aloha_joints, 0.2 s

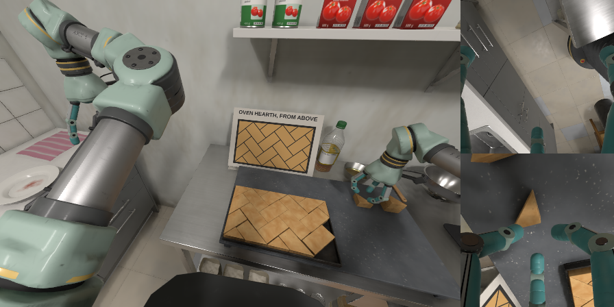R joints 84 53 -85 72 -128 107 35, 562 -428 133, 0 1 -100, -64 76 0, 37, tips 0 -26 146, 23 13 146, -23 13 146. L joints 112 -10 84 80 -64 -129 63, 485 433 379, 0 0 -100, 0 -100 0, 142, tips 0 82 147, 71 -41 147, -71 -41 147. Torso joints 480. Base. Camera 113 11 627, 77 11 -63, 14 -99 0
[1.958, -0.170, 1.464, 1.399, -1.112, -2.253, 1.091, 1.00, 0.000, 0.082, 0.147, 0.071, -0.041, 0.147, -0.071, -0.041, 0.147, 1.461, 0.921, -1.485, 1.253, -2.228, 1.873, 0.604, 0.26, 0.000, -0.026, 0.146, 0.023, 0.013, 0.146, -0.023, 0.013, 0.146, 0.480, 0.000, 0.000, 0.000]

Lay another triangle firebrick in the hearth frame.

[1.958, -0.170, 1.464, 1.399, -1.113, -2.254, 1.091, 1.00, 0.000, 0.082, 0.147, 0.071, -0.041, 0.147, -0.071, -0.041, 0.147, 1.429, 0.904, -1.482, 1.177, -2.217, 1.827, 0.560, 0.26, 0.000, -0.027, 0.146, 0.023, 0.014, 0.146, -0.022, 0.013, 0.146, 0.480, 0.000, 0.000, 0.000]
